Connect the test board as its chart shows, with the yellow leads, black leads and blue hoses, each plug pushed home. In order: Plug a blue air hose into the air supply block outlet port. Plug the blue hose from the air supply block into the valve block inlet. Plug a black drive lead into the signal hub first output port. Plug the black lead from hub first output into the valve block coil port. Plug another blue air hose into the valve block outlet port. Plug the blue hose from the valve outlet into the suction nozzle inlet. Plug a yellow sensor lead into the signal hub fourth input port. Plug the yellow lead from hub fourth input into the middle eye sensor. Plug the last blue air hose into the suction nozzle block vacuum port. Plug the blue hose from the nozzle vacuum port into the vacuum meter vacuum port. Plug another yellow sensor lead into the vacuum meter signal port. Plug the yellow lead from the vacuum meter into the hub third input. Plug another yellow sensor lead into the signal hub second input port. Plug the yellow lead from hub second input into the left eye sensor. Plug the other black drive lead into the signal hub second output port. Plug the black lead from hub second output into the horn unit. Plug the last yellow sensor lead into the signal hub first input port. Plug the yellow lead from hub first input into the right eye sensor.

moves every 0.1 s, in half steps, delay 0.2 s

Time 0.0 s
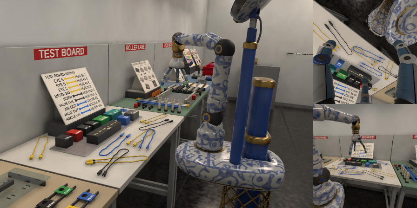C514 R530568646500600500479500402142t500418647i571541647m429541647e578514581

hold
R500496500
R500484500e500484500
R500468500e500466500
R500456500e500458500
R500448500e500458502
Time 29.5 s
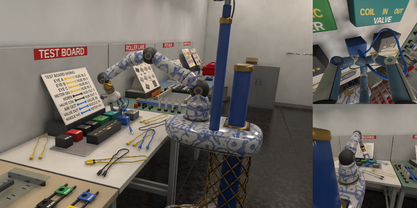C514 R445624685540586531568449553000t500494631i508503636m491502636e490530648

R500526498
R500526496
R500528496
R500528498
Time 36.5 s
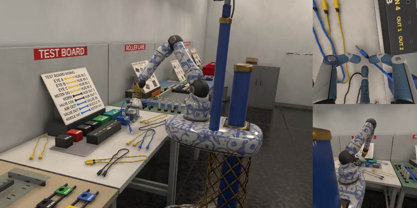C514 R466635650483592465445521581019t500482633i515509633m485509632e527514679

R496522500500500502500m498501500
hold
R500502500
hold
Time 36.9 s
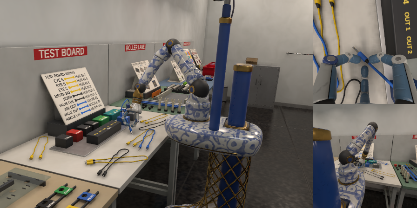C514 R465640650482592464444520581022t500481633i516509633m483509633e524517681

hold
R498508498
R496516496500502498500
R496516498
R498510498
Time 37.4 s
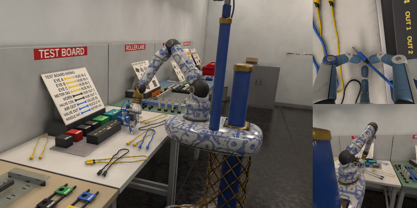C514 R465642650482592464445520581022t500481633i516509633m483509633e523519682

R500504498
hold
R500500500
Rt500506500i495497500m504498500
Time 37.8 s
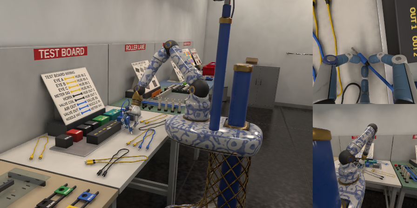C514 R464644649482592465445521581022t500481633i516509633m483509633e522520682

hold
Rm504498500
Rt500498500m505497500
Rt500497500i500500499
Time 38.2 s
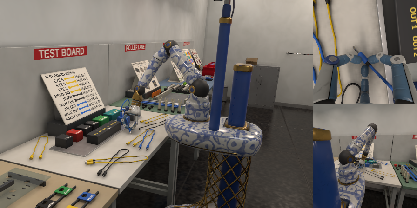C514 R464644649482592465445521581014t500486633i513507633m486508633e522520682

Rm505497500
Rt500501499i498499499m501500499
Rt500505497i493497496m505498496
Rt500506497i492496495m505497495
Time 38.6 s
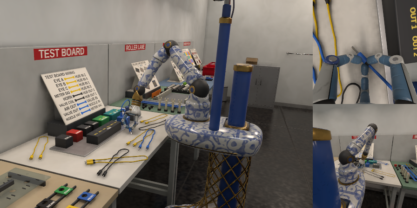C514 R464644649482592465445521581012t500483633i513507633m490505633e522520682

hold
R500496500i492496495m506497496
R500488500t500503499i491495494m507496495
R502476500t500504499i491495494m508496494
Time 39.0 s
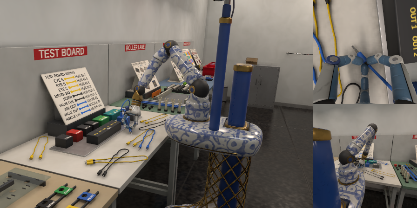C514 R464644649482592465445521581009t500487630i512506633m490505632e522519682

R502464500i491495494m509496494
R502456500t500504498i490495493m510496493
R502452500t500505498i489495493m511495493e529472488
R500462500t500505497i488494492m512495491e523480492
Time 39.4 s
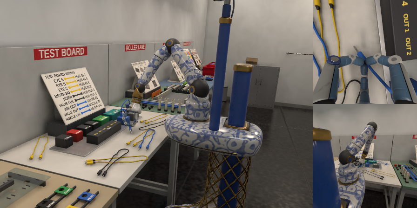C514 R464637649482592465445520581006t500489630i510505632m490504632e526514679

R500484500500500500500t500506497i488494491m513495490e510492497
Rt500504499i487494491m514495490
hold
hold
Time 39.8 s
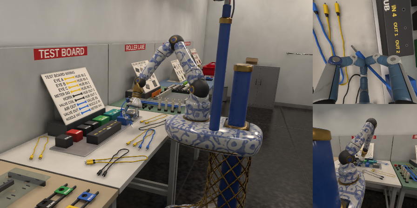C514 R465631649482592465445520581003t500492628i509503632m490503632e529512678

R493454512514502501500t500504499i486494490
R486412523528506502500m515495489
R480406527534508505500t500506497i485493487m516494487
R467418534534508505500t500507496i483492485m518493485
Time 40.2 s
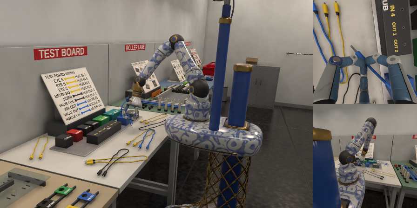C514 R463625652481594472446514583002t500493629i509503633m490502633e532503668

R453434543534508503500t500508495i481491484m520492483
R442446550534508503500
R433460559534508505500
R431472567536508507500
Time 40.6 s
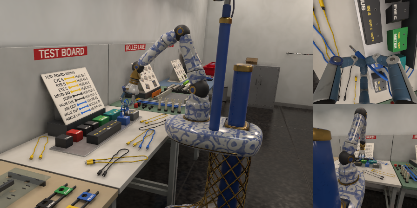C514 R455608661477597498451491587001t500494628i509503633m490502633e532497653

R434484571536508507500
R440492576536508507500
R448502582538508507500e452524492
R453510589537508509500e448528494
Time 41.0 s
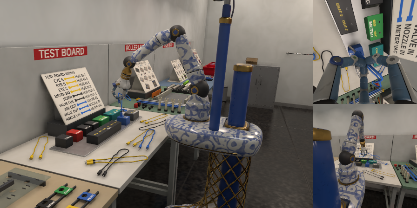C514 R440603677474594523457467584001t500494628i509503633m490502633e523500650

R457516591535508509500
R461522587533506509500
R466530578529506508500
R471538566526504506500m520492483
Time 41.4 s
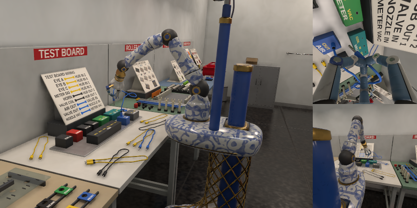C514 R431604694472585545464447577001t500494628i509503633m490502633e514505649

R478542548520502504500
R485542533514502503500
R492534521510502503500
R495526512
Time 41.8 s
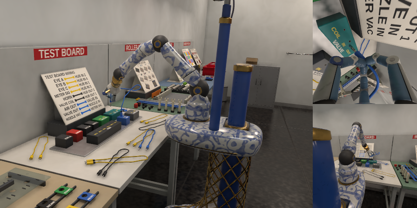C514 R424613710471574561469432567001t500494628i509503633m490502634e500516647

R500514506t500506497i483492486m518493485
Rt500504498i486494488m516494488
R500500500
Ri486493489
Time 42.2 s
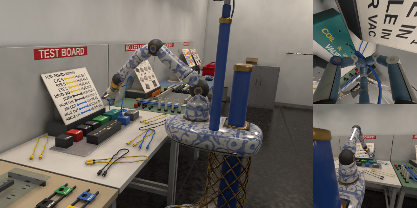C514 R424617713471571564470430565001t500494629i509503633m490502634e498519646

hold
Rt500505498
hold
hold
